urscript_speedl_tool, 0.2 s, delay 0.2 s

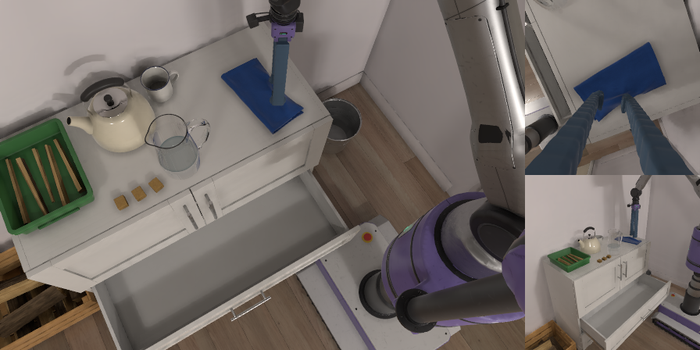R 52 1098 722, -1 100 -1, -2 1 100, 48. Camera 2021, 1 93 37, 100 -1 0

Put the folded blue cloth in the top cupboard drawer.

speedl(in_tool([-0.001, -0.042, 0.006, -0.01, 0.00, -0.57]), a=5)
rq_move(191)
